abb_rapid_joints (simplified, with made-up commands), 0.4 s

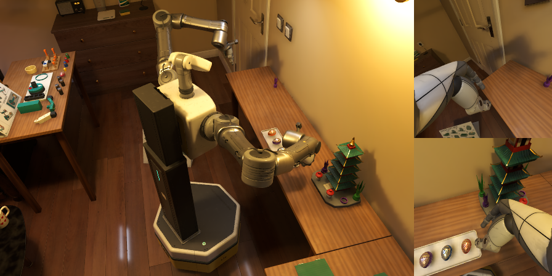R joints 75 132 -95 134 -90 40 -89, 362 -423 893, 21 58 -79, 51 -75 -42, 18, tips 15 27 134, 17 74 135, 7 47 80, -11 43 71. L joints 118 85 -106 118 -105 78 -66, 565 319 1002, 20 -16 -97, -62 -79 0, 18, tips 15 -27 134, 17 -75 135, 7 -47 80, -11 -43 71. Torso joints 583. Base. Camera -511 -1066 1995, 38 63 -68, 81 -58 -8
T_ROB_R: MoveAbsJ [75.0,131.8,-94.6,133.6,-89.9,40.3,-88.8], v10, fine, tool0;
T_ROB_R: g_MoveTo 17.7;
T_ROB_R: Set_thumb [14.6,26.6,134.3];
T_ROB_R: Set_index [16.7,74.2,135.5];
T_ROB_R: Set_middle [6.6,46.7,79.8];
T_ROB_R: Set_ring [-10.6,43.3,71.4];
T_ROB_L: MoveAbsJ [118.1,84.7,-105.7,118.1,-104.9,78.2,-66.5], v10, fine, tool0;
T_ROB_L: g_MoveTo 18.4;
T_ROB_L: Set_thumb [14.6,-26.6,134.2];
T_ROB_L: Set_index [16.5,-75.3,135.2];
T_ROB_L: Set_middle [7.0,-47.0,80.2];
T_ROB_L: Set_ring [-10.5,-43.2,71.0];
Set_torso [583.4];
Set_base [0.0,0.0,0.0];

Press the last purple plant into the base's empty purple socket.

T_ROB_R: MoveAbsJ [78.4,114.4,-85.0,140.4,-102.6,52.4,-58.9], v300, fine, tool0;
T_ROB_R: g_MoveTo 17.6;
T_ROB_R: Set_thumb [14.8,25.9,133.7];
T_ROB_R: Set_index [16.6,74.8,135.2];
T_ROB_R: Set_middle [6.5,46.7,79.8];
T_ROB_R: Set_ring [-10.6,43.3,71.5];
T_ROB_L: MoveAbsJ [118.2,84.7,-105.7,118.1,-104.9,78.1,-66.5], v10, fine, tool0;
T_ROB_L: g_MoveTo 18.1;
T_ROB_L: Set_thumb [14.8,-25.9,133.6];
T_ROB_L: Set_index [16.5,-75.1,135.2];
T_ROB_L: Set_middle [6.2,-47.5,80.6];
T_ROB_L: Set_ring [-10.6,-43.1,71.1];
Set_base [-0.1,-0.2,0.0];
